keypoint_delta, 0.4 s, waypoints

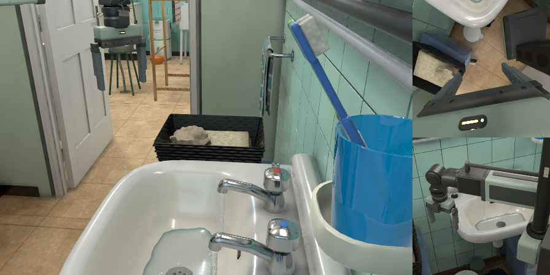R -224 268 983, 0 100 0, -78 0 -62, 110. Camera 508, 0 40 92, 100 0 0

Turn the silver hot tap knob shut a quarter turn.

R500571500
